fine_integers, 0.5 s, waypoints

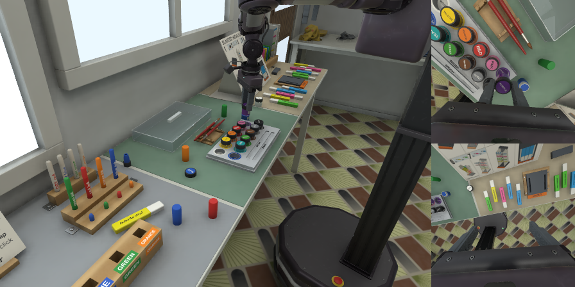R 405 -179 358, 0 0 -100, 11 -99 0, 110. L 412 228 96, 0 0 -100, 86 -52 0, 34. Base. Camera -118 1073 529, 53 -67 -52, -77 -64 4
40475,-17905,35815,31343,1726,35,11000,41154,22837,9605,-27340,-15434,-32,3373,0,0,0

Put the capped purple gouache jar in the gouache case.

40572,-17937,35761,31337,1723,36,11000,40905,22876,8804,-27433,-15337,-24,2883,5,6,-4
